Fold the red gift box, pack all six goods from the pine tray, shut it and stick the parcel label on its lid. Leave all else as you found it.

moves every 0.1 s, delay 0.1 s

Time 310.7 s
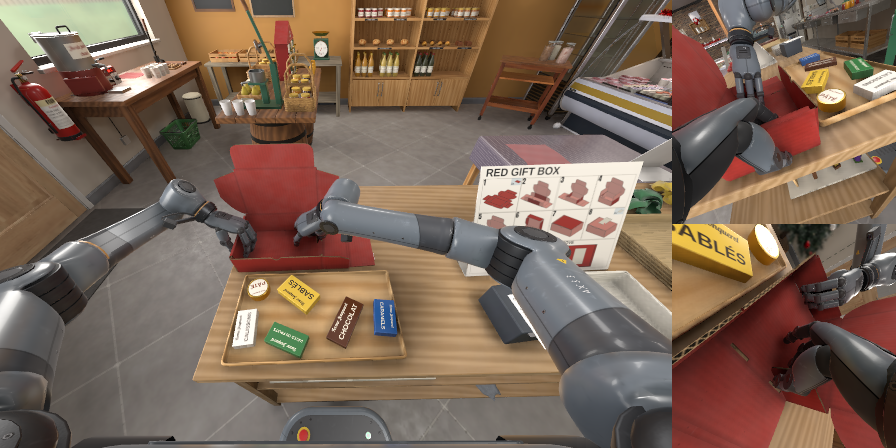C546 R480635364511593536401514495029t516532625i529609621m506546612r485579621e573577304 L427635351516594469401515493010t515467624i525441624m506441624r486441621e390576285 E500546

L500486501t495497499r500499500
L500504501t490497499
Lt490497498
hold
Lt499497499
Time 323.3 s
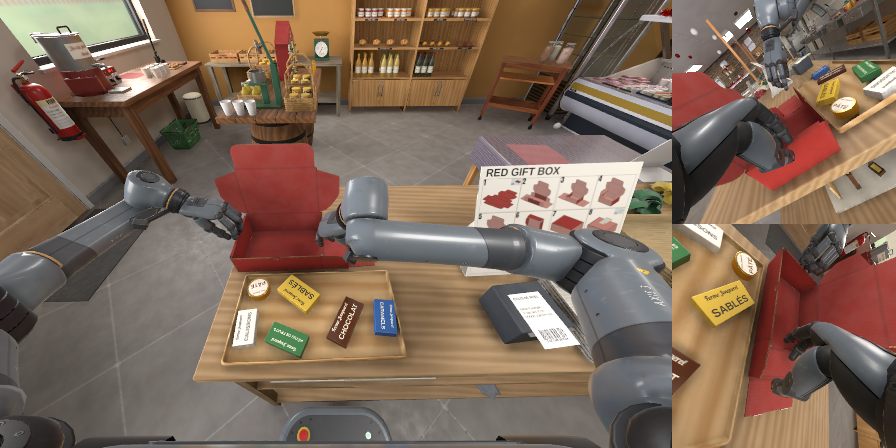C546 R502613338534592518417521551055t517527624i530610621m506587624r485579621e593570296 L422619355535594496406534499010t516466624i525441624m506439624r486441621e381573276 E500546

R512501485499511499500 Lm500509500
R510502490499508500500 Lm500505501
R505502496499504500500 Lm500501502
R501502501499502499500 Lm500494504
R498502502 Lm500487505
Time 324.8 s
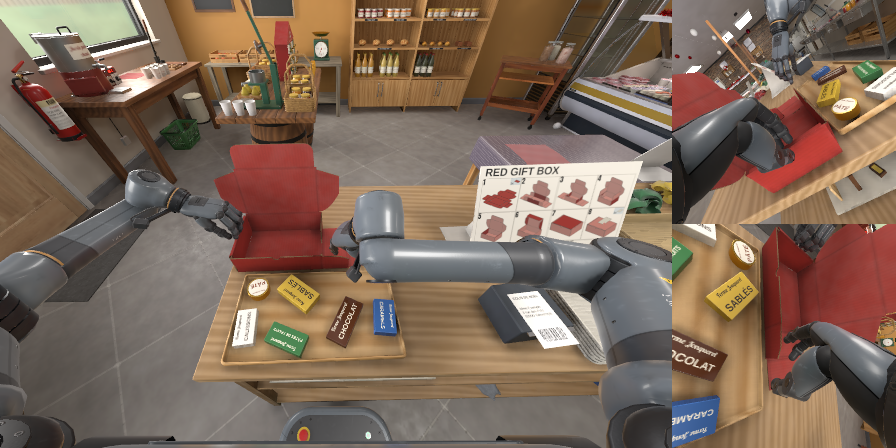C546 R509613330537592510427522565055t517527624i530610621m506587624r485579621e597571292 L423619355535594496406535499007t516466624i525441624m506443624r486441621e381573276 E500546

R498503502 Lm500501502
R501506498 Lm500495503
R504510495500499501500 Lm500488504
R506513492501500502500 Lm500486504
R506516492 Lm500487503
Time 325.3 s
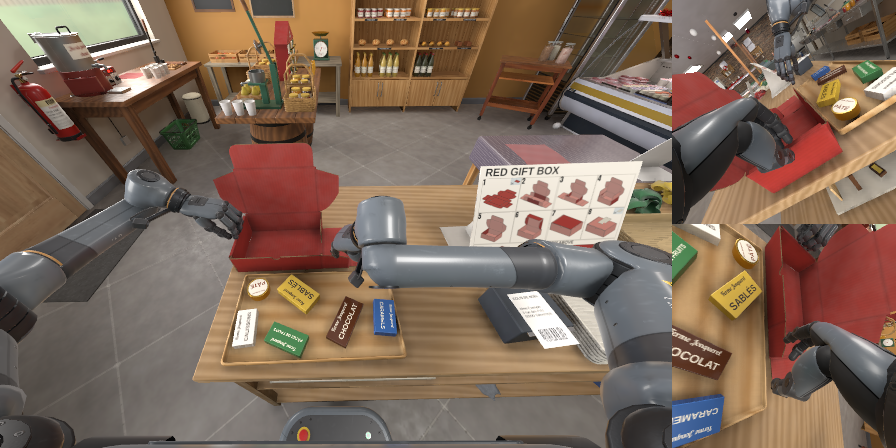C546 R510615328536593511427521565055t517527624i530610621m506587624r485579621e599572290 L423619355534594497406534499008t516466624i525441624m506442625r486441621e381573276 E500546

R503520496
R501519503 Lm500494504
R502512512500499500500 Lm500501503
R504505518500498500500 Li500501501m500507501
R503501521499496501500 Lm500509501
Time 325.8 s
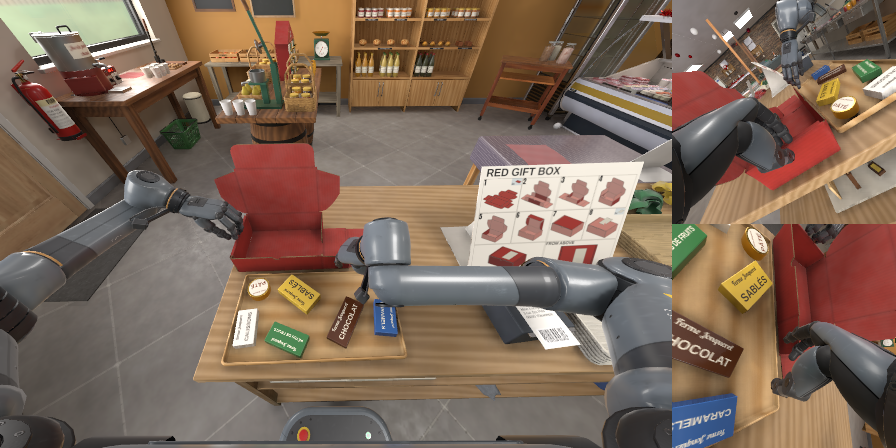C546 R512623329535593512426520565055t517527624i530610621m506587624r485579621e602575286 L422619355534594496406534499010t516466624i525441624m506438624r486441621e381573276 E500546

R500500522499495501500 L500513500i500501500m500509500
R498499522499495500500 Li500500499m500508500
R495498522499495500500 Lm500504501
R491499522499495501500 Lm500500502
R487501520499495501500 Lm500495503
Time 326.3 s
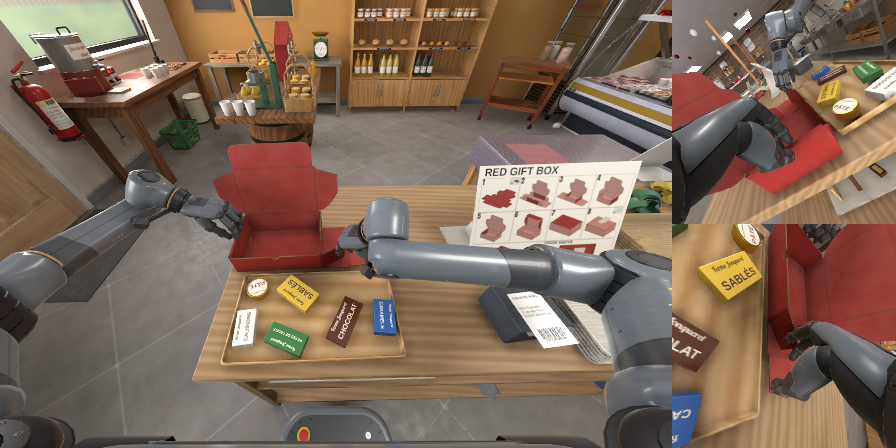C546 R511623339533593513420520557055t517527624i529609622m506587624r485579621e599573290 L423619355534594497406534499006t516466624i525441624m506445624r486441621e381573276 E500546

R485501518499494501500 Lm500491504
R483501516498494501500i500501500 Lm500488504
R481500514498494501500 Lm500488504
R480500510498495501500e485497512 Lm500490504
R479501507497495502500i500500499 Lm500494504
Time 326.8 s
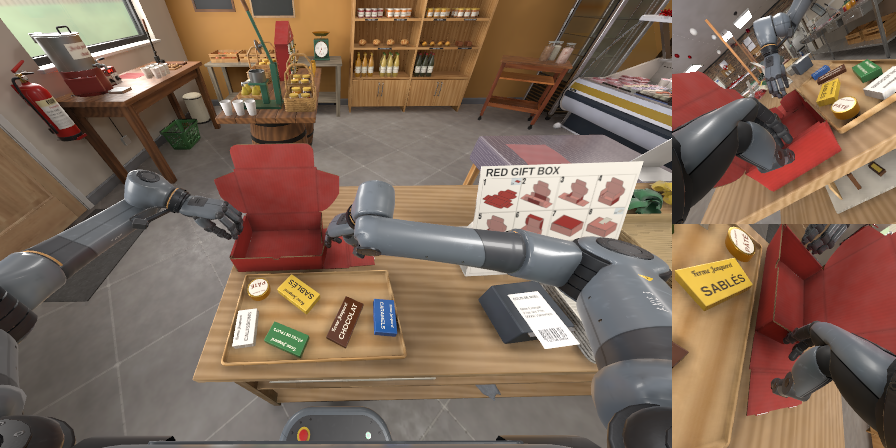C546 R504622347530594514415520548055t517527624i529609622m506587624r485579621e594573295 L422619355534594497406534499010t516466624i525441624m506439624r486441621e381573276 E500546

R480502503496494502500i500500499 Lm500499503
R481501499496494502500i500501500 Lm500504502
R483501495496494502500 Lm500507501
R485502492496494502500 Lm500509500
R486503491496495501500
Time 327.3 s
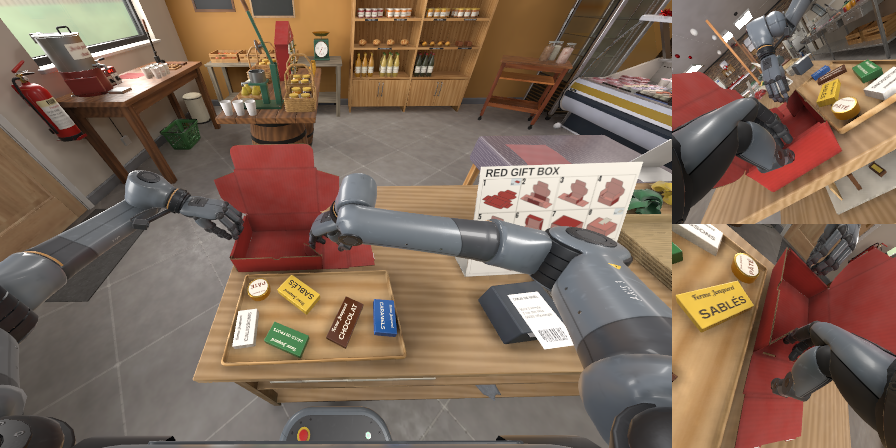C546 R493623346526596511409520537055t517527624i529609622m506587624r485579621e586573300 L423619355535594497406535499008t516466624i525441624m506441624r486441621e381573276 E500546

R490502493497496501500 Lm500505501
R494502495497497501500 Lm500501502
R496502498498498500500 Lm500497503
Lm500492503
Lm500489504
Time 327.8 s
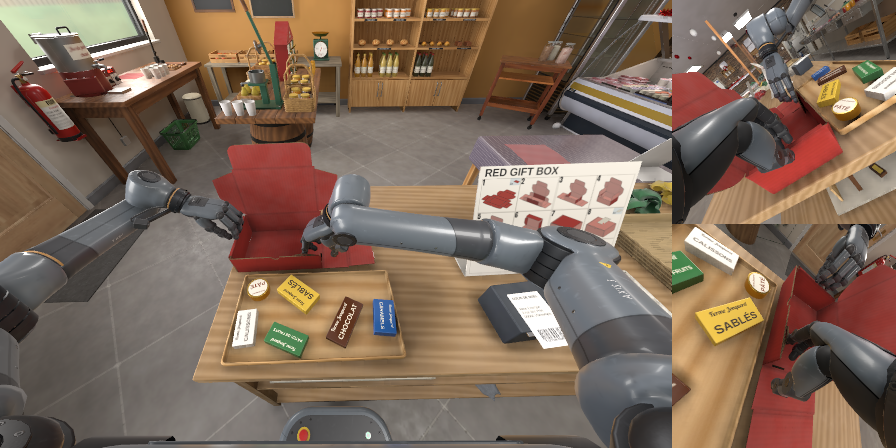C546 R489623342524597508407520529054t517527624i529609622m506587624r485579621e584574301 L423619355534594497406534499007t516466624i525441624m506445624r486441621e381573276 E500546

Lm500489503
Lm500491504
Lm500493504
Lm500499503
R500502502 Lm500504502
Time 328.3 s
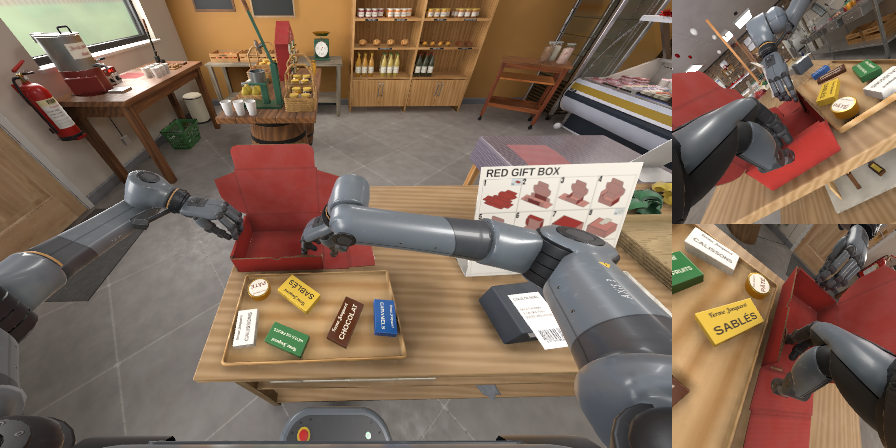C546 R489623342524597508407521529054t517527624i529609622m506587624r485579621e584574301 L422619355534594497406534499010t516466624i525441624m506438624r486441621e381573276 E500546

R501502502 Lm500507501
Lm500509500
R499501502 Lm500508500
L498514500m500506501
Lm500502502
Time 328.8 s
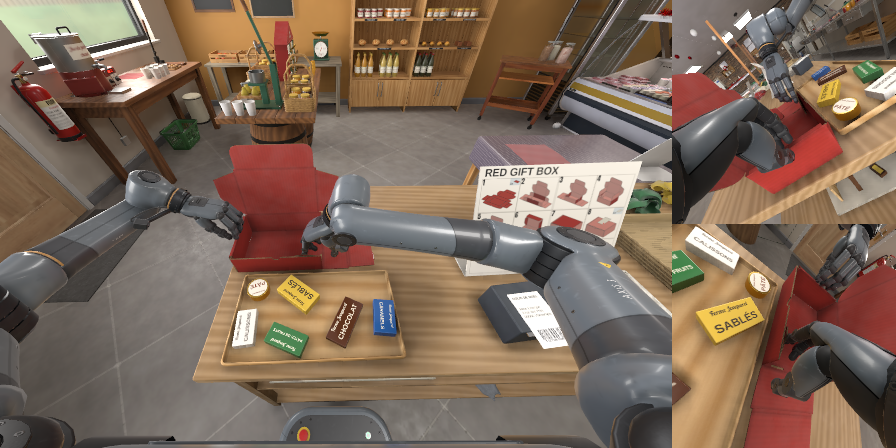C546 R489623342524597508407520529055t517527624i529609622m506587624r485579621e584574301 L423619355535594497406535499007t516466624i525441624m506444624r486441621e381573276 E500546

Lm500498502
Lm500494502
Lm500491502
Lm500491503
Lm500492503
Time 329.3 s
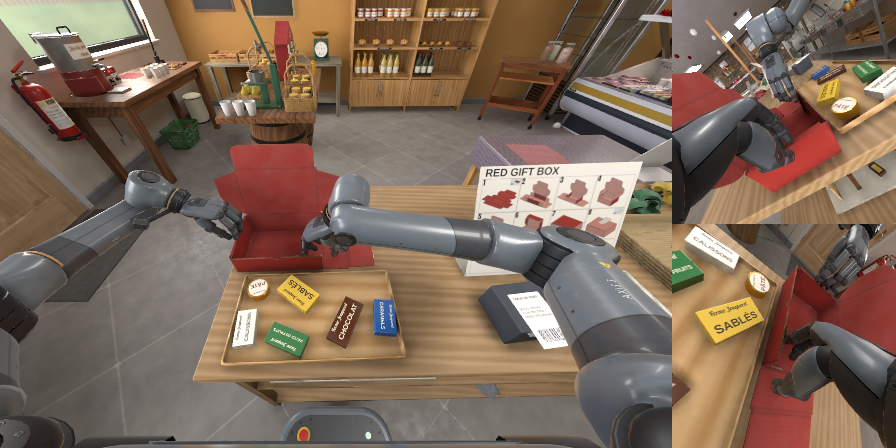C546 R489623342524597508407521529055t517527624i529609622m506587624r485579621e584574300 L422619355534594497406534499009t516466624i525441624m506440624r486441621e381573276 E500546

R499497502 Lm500496504
R501488505 Lm500501503
R506479507500501501500 Lm500506501
R516475508501502505500 Lm500509500
R527479507502503508500 Lm500509500
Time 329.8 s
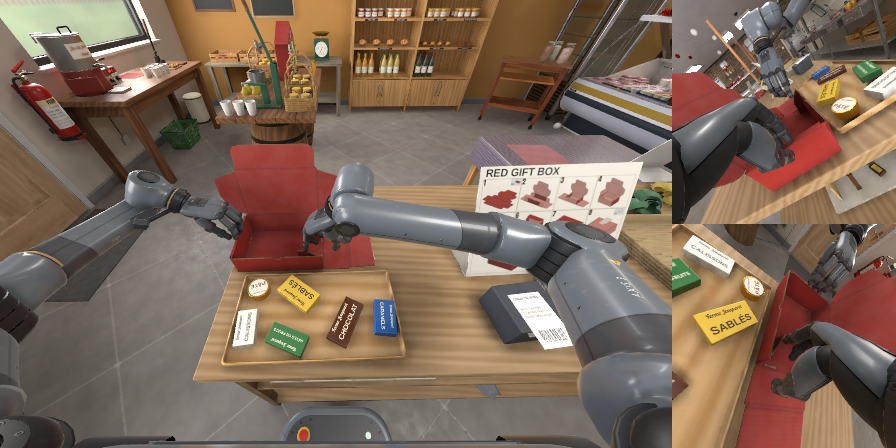C546 R491616343522597508407519530055t517527624i529609622m506587624r485579621e585571301 L423619355535594497406535499009t516466624i525441624m506441624r486441621e381573276 E500546

R535492503501505509500 Lm500509500
R539503501500506509500 Lm500505501
R541507501499507509500 Lm500498503
R543507501499507509500e536491461 Lm500487506
R543507501499506509500 Lm500484507
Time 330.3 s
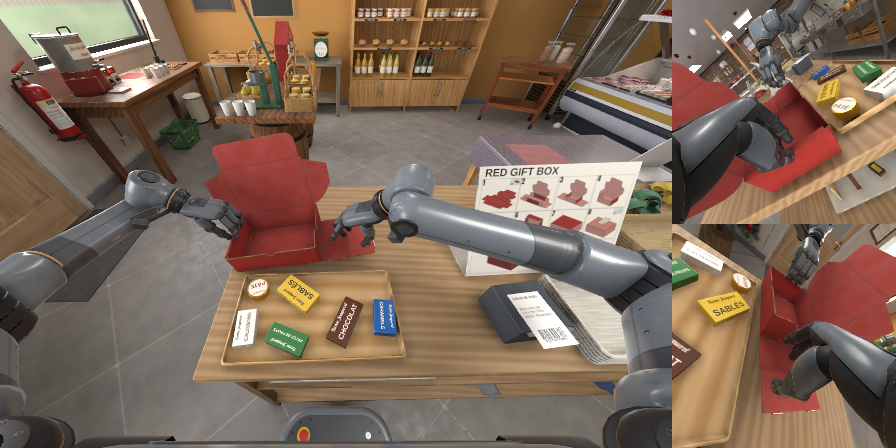C546 R512613344505599509409501541055t517527624i529609622m506587624r485579621e605570285 L422619355534594497406534499003t516466624i525441624m506452621r486441621e381573276 E500546

R542508502500506509500 Lm500484507
R539511503500506508500 Lm500483506
R536516503500505507500 Lm500486505
R533524503500504506500 Lm500489504
R531530503500503505500 Lm500494504
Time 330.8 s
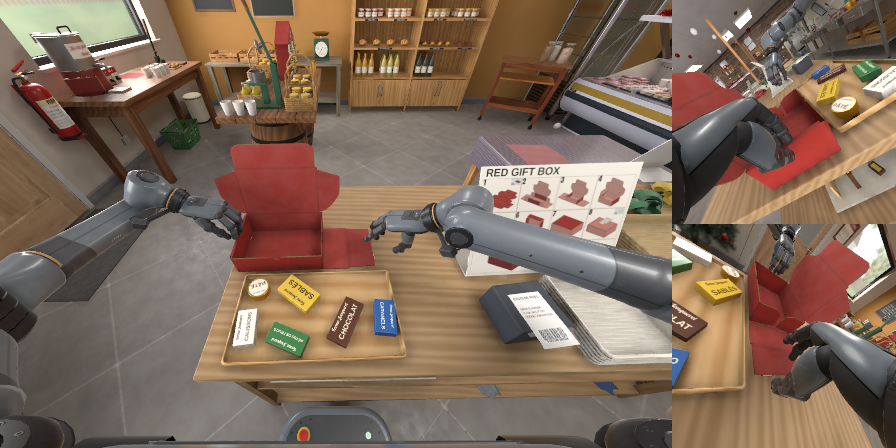C546 R533619344490599510414487550055t517527624i529609622m506587624r485579621e619563265 L422619355534594497406534499011t516466624i525441624m506437625r486441621e381573276 E500546

R528530504500502505500 Lm500500503
R524526503500502504500 L503512500m500506501
R518520502501502503500 L502513500m500509500
R511514502 Lm500509500
L498514500m500507501
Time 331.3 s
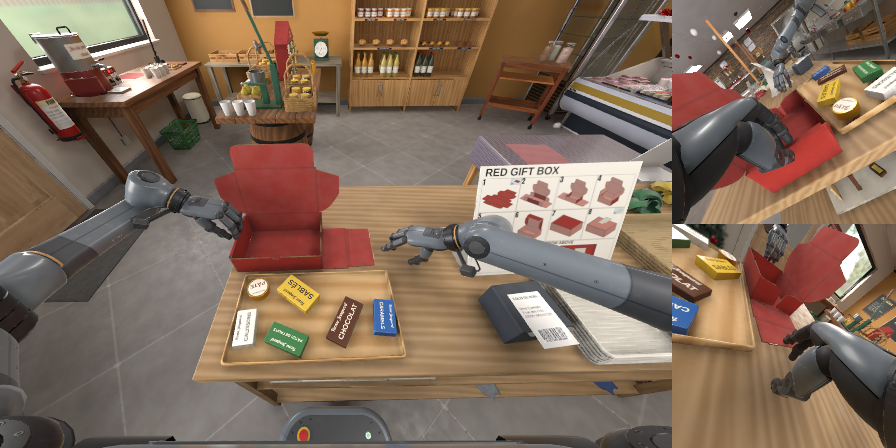C546 R546632344483598512418479553055t517527624i529609622m506587624r485579621e621563257 L423619355535594497406535499008t516466624i525441624m506443624r486441621e381573276 E500546

Lm500503502
Lm500498503
Lm500490504
Lm500485505
R499502502 Lm500486504
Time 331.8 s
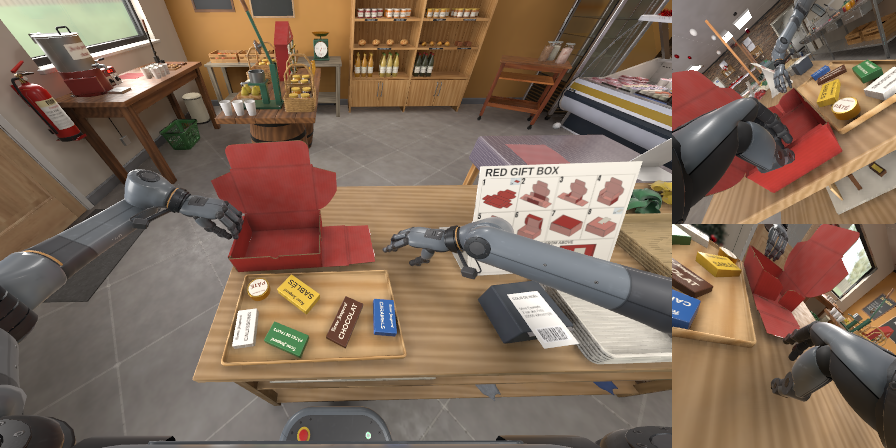C546 R547633344483598512418479553055t517527624i529609622m506587624r485579621e621563257 L422619355534594497406534499008t516466624i525441624m506442625r486441621e381573276 E500546

R498502502 Lm500487504
Lm500489504
Lm500495504
R500501502 Lm500502502
L503512500m500508501
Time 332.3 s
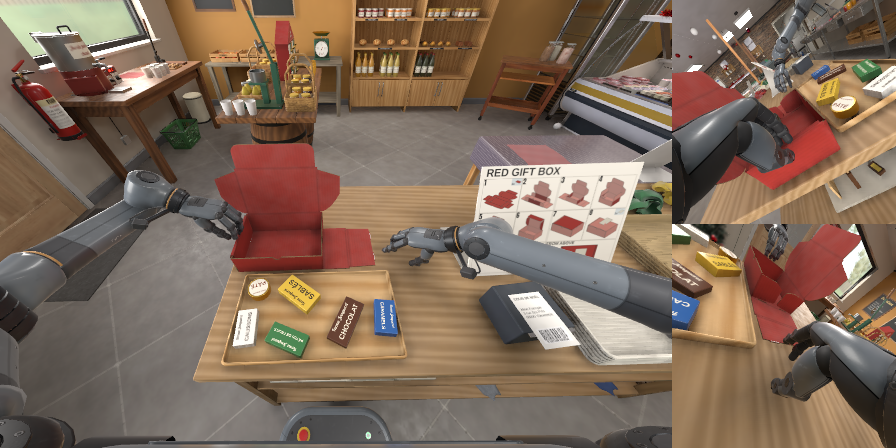C546 R546633344483598512418479553055t517527624i529609622m506587624r485579621e621563257 L422619355534594497406534499011t516466624i525441624m506437624r486441621e381573276 E500546

R500501502t500490500i501506497m500505500r500505500 Lm500509501
Rt500505500i501505497m500513500r499513500 Lm500509500
Rt500515499i500505497m500513500r499513500 L498514500m500507501
Rt500516499i501506497m500513499r499513499 L497514500m500503502
Rt500510499m500513498r499513498 Lm500497504
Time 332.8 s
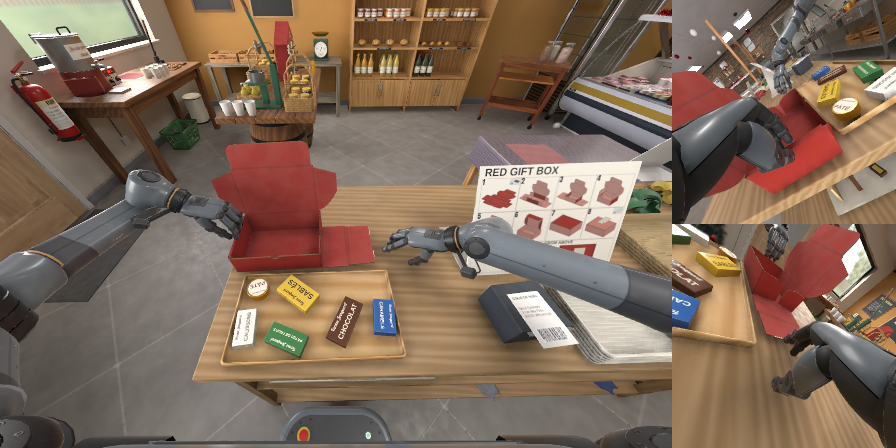C546 R546633344483598512418479553055t517533624i530611621m506599625r483591621e621563257 L423619355534594497406534499005t516466624i525441624m506448623r486441621e381573276 E500546

Rm500513497r499513498 Lm500488505
Ri500505497m500513497r499513497 Lm500484506
Ri500505497m500513496r499513496 Lm500485505
Rm500512496r499513495 Lm500485504
Ri500505497m500510496r499512495 Lm500488504
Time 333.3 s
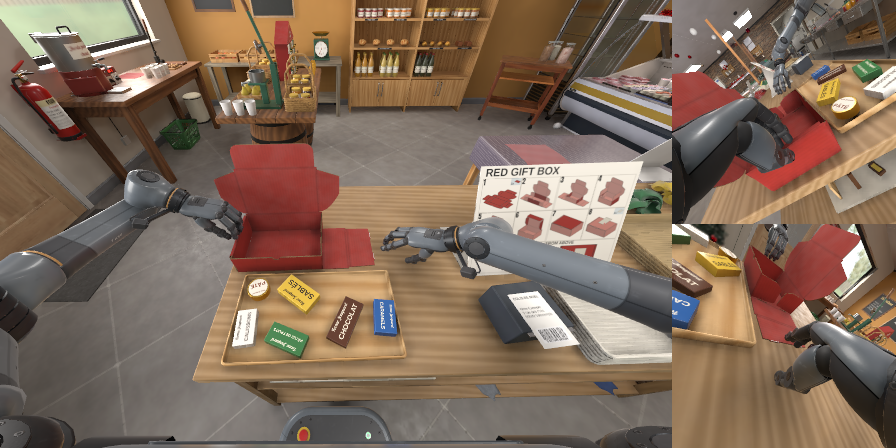C546 R546633344483598512418479553063t517539623i530616619m506622619r481614616e621563257 L422619355534594497406534499010t516466624i525441624m506438624r486441621e381573276 E500546

Ri500505497m500507498r499509497 Lm500493504
Ri500505497m500505499r499506498 Lm500500503
Rt500499501i501505497m500504499r500505498 L503512500m500506502
Ri501505497m500505499r500505498 Lm500509501
Ri501505497m500505498 Lm500509500
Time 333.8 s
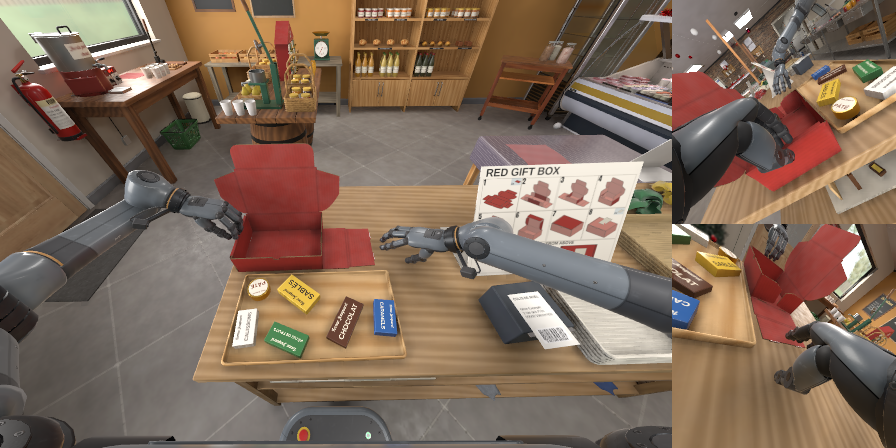C546 R546633344483598512418479553070t517539623i530619617m506630617r480625611e621563257 L422619355535594497406535499009t516466624i525441624m506441624r486441621e381573276 E500546

Ri500505497m500504498r500504498 L498514500497500501500m500507500
Ri500505497m500505498r500504498 L496515499497500500500m500504501
Ri500505497 L494515499498500499500m500499502
Rt500501499i500505496m500503499r500503498 L494515500498500497500m500493503
Rt501502499i501505496r500502499 L494516500498500496500m500487504
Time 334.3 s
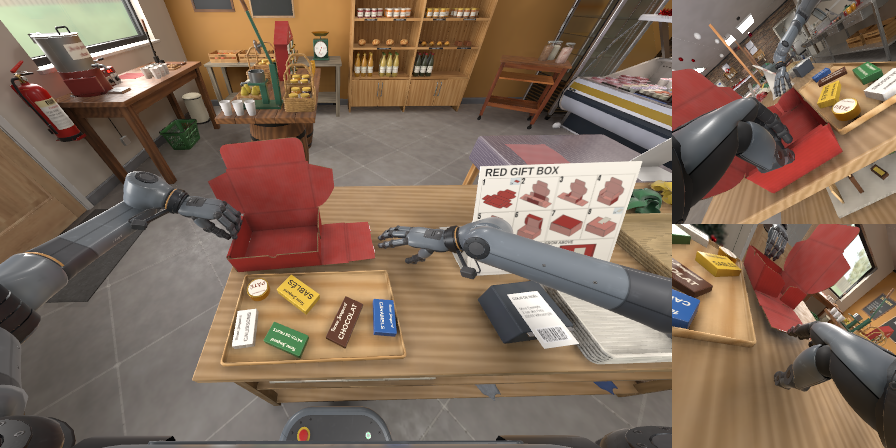C546 R546633344483598512418479553078t517538624i531627612m506638614r480632608e621563257 L421619355539592497408539500007t516466624i525441624m506444624r486441621e382574276 E500546

Rt500500499i500505496m500501499 L494515499498500495500m500486504
L493514499498500495500m500492502
L494513499498500495500m500501501
L495512499498500495500
L496511499498500496500m500505500
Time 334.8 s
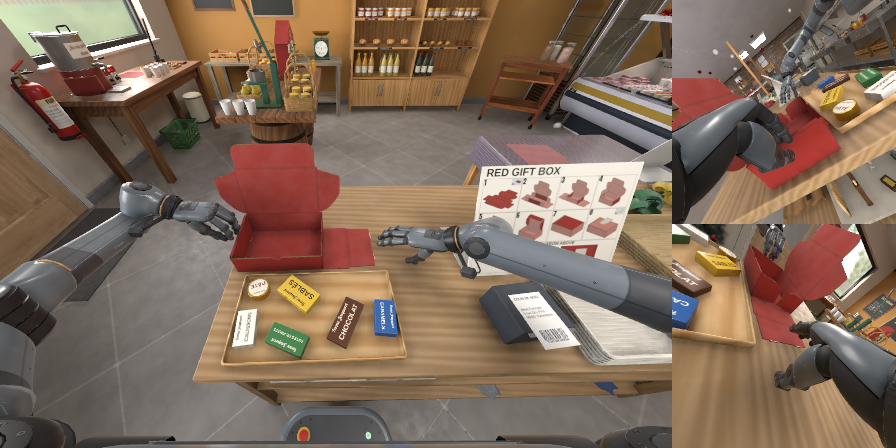C546 R547633344483598512418479553080t517539623i532632608m506639613r479633608e621563257 L419620355549587497413549499015t516466624i525441624m506428627r486441621e383577276 E500546

Rt500501500 L496511498499500497500
L497511498499500497500m500504500
L497510499m500504500
L499509499498501501500m500503500
Lm500504500
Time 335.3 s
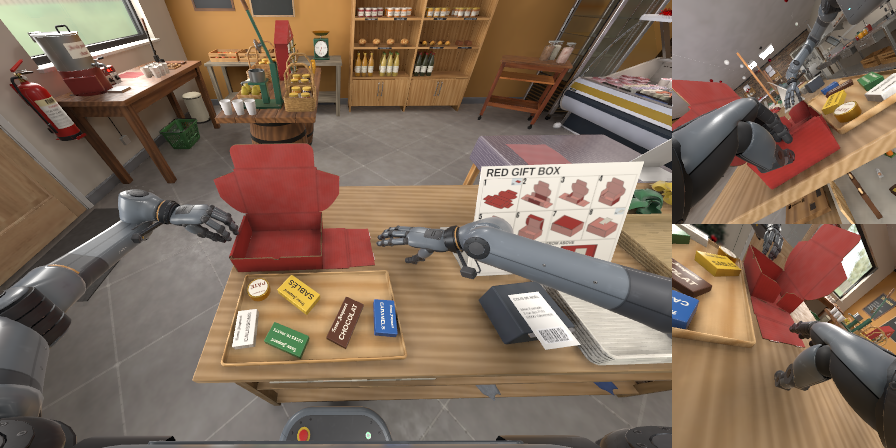C546 R547633344483598512418479553080t517539623i532632608m506639613r479633608e621563256 L417622355556583497417556499017t516466624i525441624m506423629r486441621e386580277 E500546

Lm500503500
L500507498m500502500
L501503499m500502500
L503493499m500502501
Rt500499500 L504486500499500503500m500501501
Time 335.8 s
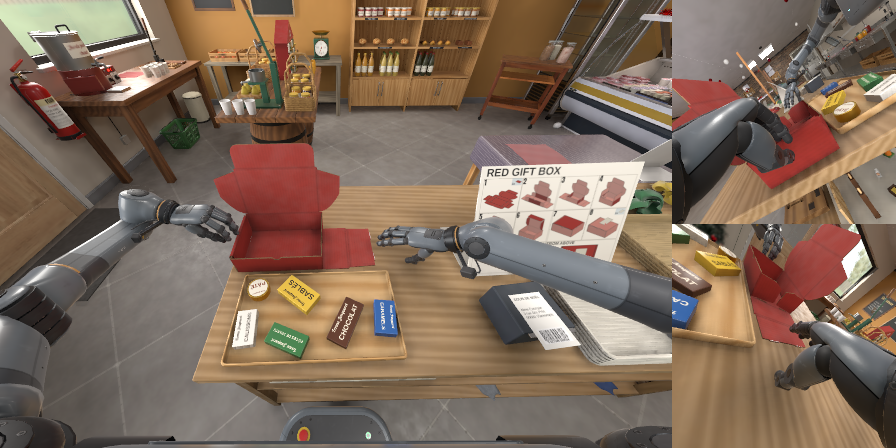C546 R547633344483598512418479553080t517539623i532632608m506639613r479633608e621563256 L417621354556583496417556499017t516466624i525441624m506423629r486441621e386580277 E500546

L505487501500500508500
L507492501500499513500
L507495501500499515500
Rt500501500 L507496502501499515500
L507496502501499514500
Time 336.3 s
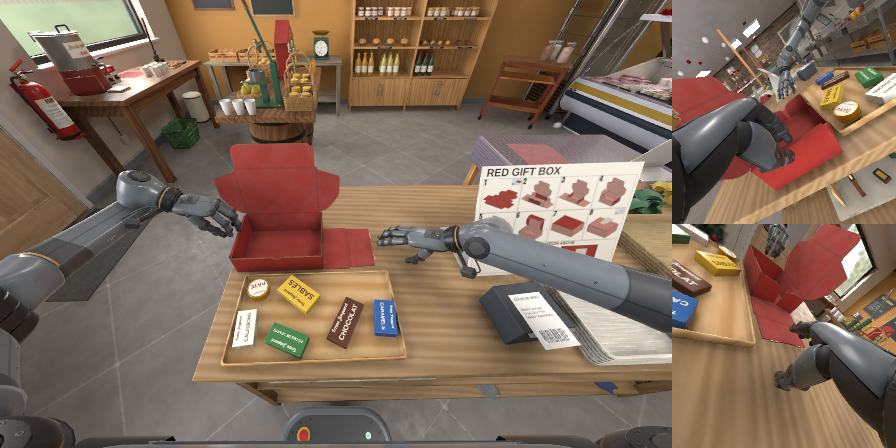C546 R547633344483598512418479553081t517539623i532632608m506639613r479633608e621563256 L420616355538593496407538498017t516466624i525441624m506424630r486441621e382573275 E500546

L508497502500499514500
L508496502500499514500
L507496502501499514500
L507497502501499514500
Rt500499500 L506498502500500512500
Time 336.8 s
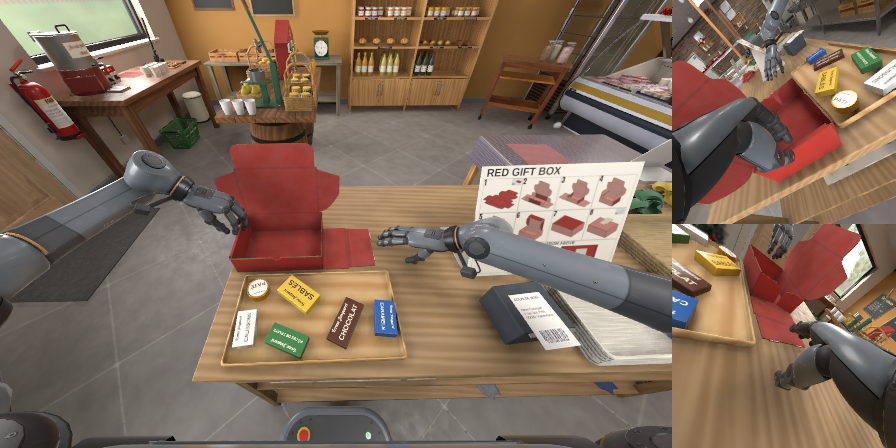C546 R547633344483598512418479553080t517539623i532632608m506639613r479633608e621563256 L423615356511599498401511496017t516466624i525441624m506424630r486441621e380565275 E500546

L505499501500500509500
L504499500500500506500
L501499500
hold
Rt500501500
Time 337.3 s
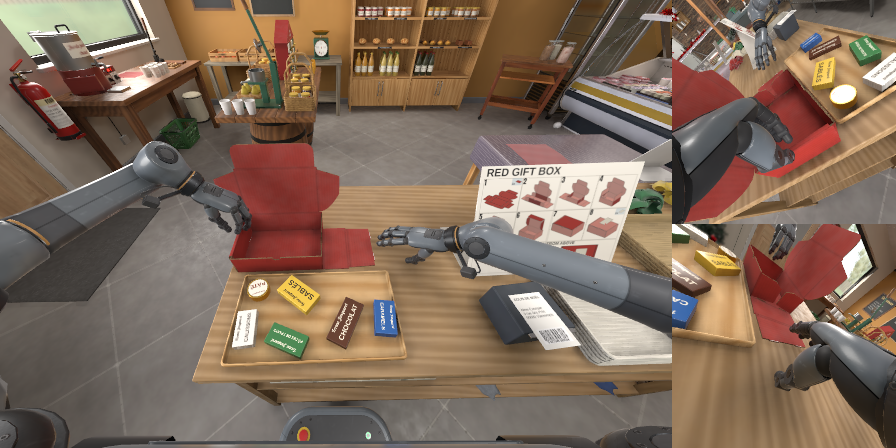C546 R547633344483598512418479553081t517539623i532632608m506639613r479633608e621563256 L425614356499600498400498496017t516466624i525441624m506424630r486441621e380562277 E500546

hold
hold
hold
L501499499
Rt500499500 L502499498
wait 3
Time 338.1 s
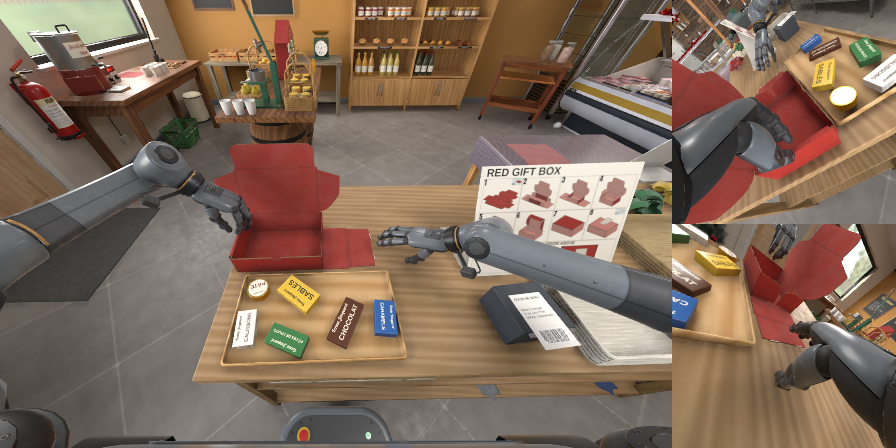C546 R547633344483598512418479553080t517539623i532632608m506639613r479633608e621563256 L425614356499600498400499496017t516466624i525441624m506424630r486441621e380562277 E500546

Lt500502500i500497501m500499499
Rt500501500 Lt500512502i501485503m500494499r500496501
Lt500529502i503471503m500483499r499483504
Lt500540499i504461499m500480498r497470503
Lt501535496i503470496m500477496r496460499
Li502482496m500484496r497472497
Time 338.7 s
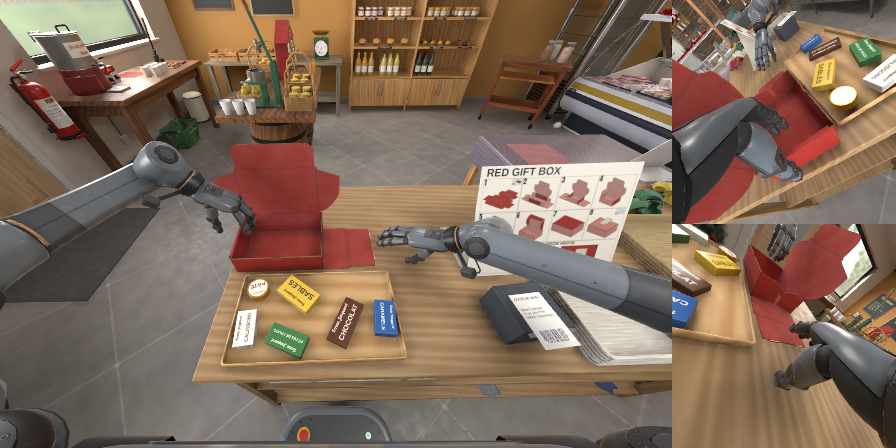C546 R547633344483598512418479553080t517539623i532632608m506639613r479633608e621563256 L425614356499600498400499496077t516499625i528405627m506406628r484418625e380562277 E500546

Rt500499500 Lr498482497
hold
hold
hold
hold
Rt500501500
hold
hold
hold
hold
Rt500499500
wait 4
Rt500501500 L500510500t500490502i500504501m500504500r500504499
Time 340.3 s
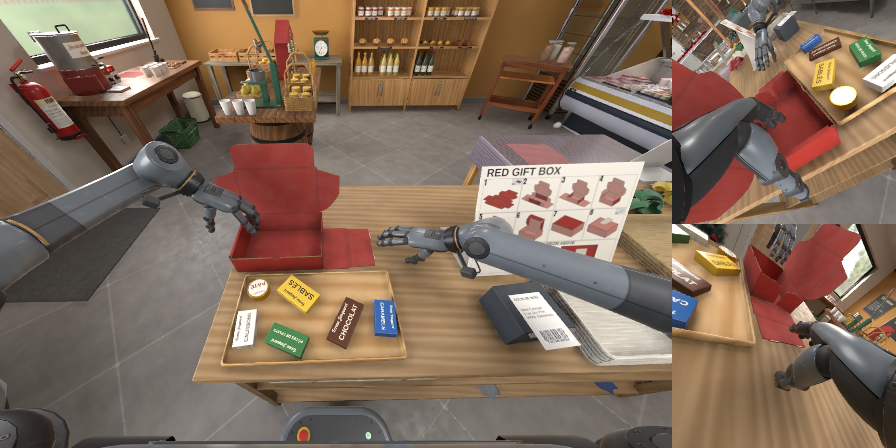C546 R547633344483598512418479553081t517539623i532632608m506639613r479633608e621563256 L425614356499600498400499496096t517513622i529395624m506393625r482393622e380562277 E500546

L500519501501500500500t500489502i500505501m500505500r500505499
L500522501t500490501m500505500
L501521501501500499500t500494500i500501499m500505500r500505500
L501521501502500499500t500495500i500498498m500505500r501506500
Rt500499500 L500521500t500494500i500497498m500505500r501506500
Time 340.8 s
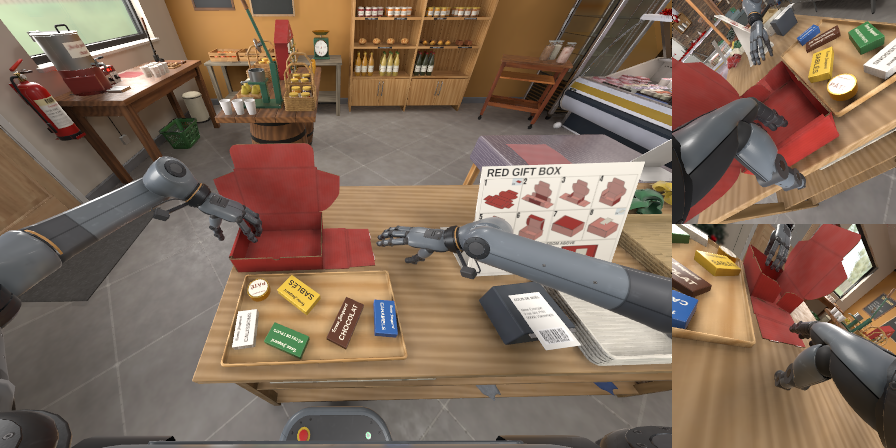C546 R547633344483598512418479553080t517539623i532632608m506639613r479633608e621563256 L426624357500600499400500496081t517500623i528406627m506400625r483400621e381565277 E500546

L500513500t500493500i500496498m500505500r501506500
L500504500t500493500i500496498m500505500r501506500
Lt500494500i500496498m500505500r501506500
Lt500495500i501492498m500505500r501506500
Rt500501500 Lt499496500m500505500r501506500
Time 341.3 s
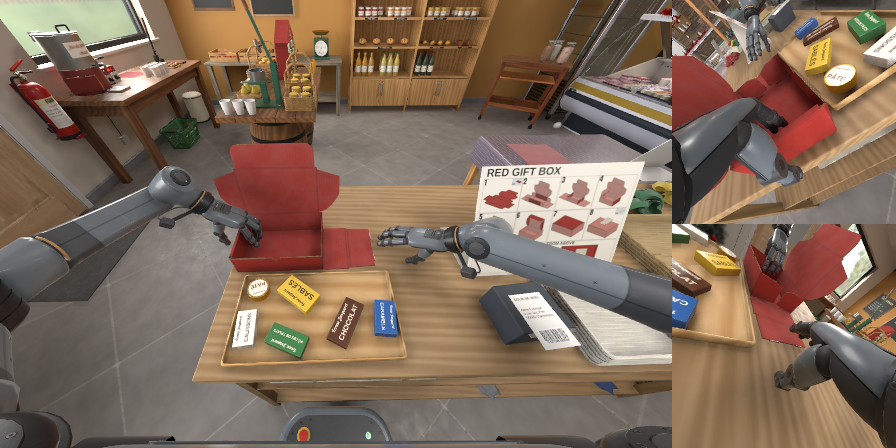C546 R547633344483598512418479553081t517539623i532632608m506639613r479633608e621563256 L426629357500600500400500496067t517490624i528405627m506408625r484411621e381568277 E500546

Lt499496500m500505500r501505500
Lm500505500r500505500
Lt500497500m500505500r500505500
Lt500497500m500505500r500505500
Rt500499500 Lm500505500r500505500
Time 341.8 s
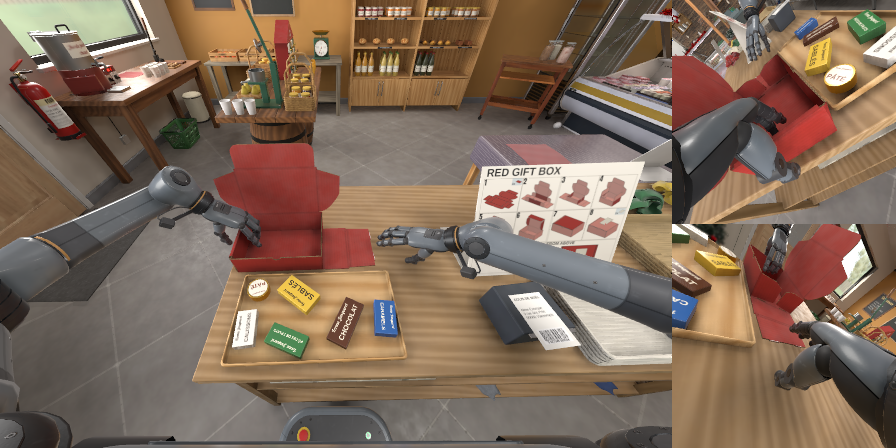C546 R547633344483598512418479553080t517539623i532632608m506639613r479633608e621563256 L426629357500600500400500496063t517486623i529398625m506415625r484418621e381568277 E500546

Lt500498500m500505500r500505500
Lt500498500m500505500r500505500
Lt500498500m500505500r500505500
Lt500498500m500505500r500505500
Rt500501500 Lt500498500m500505500r500505500
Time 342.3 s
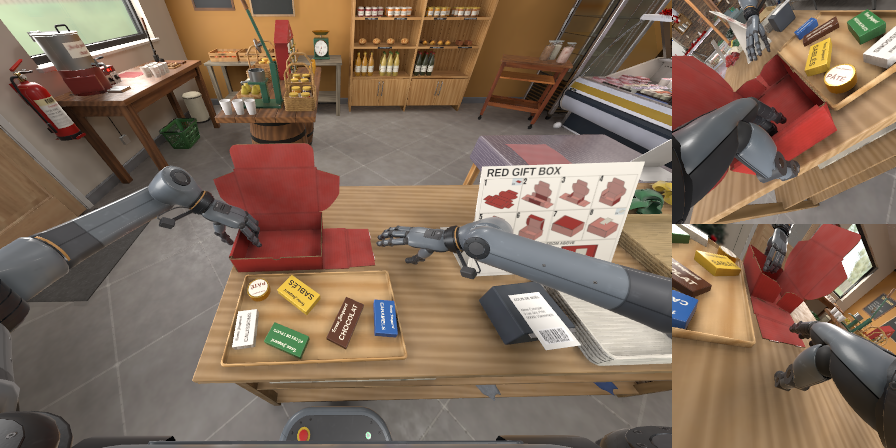C546 R547633344483598512418479553081t517539623i532632608m506639613r479633608e621563256 L426629357500600500400500496056t517483624i529398625m506423625r485426621e381568277 E500546

Lt500498500m500505500r500504500
Lt500498500m500505500r500504500
Lt500497500m500505500r500504500
Lm500505500r500504500
Rt500499500 Lt500497500m500505500r500504500
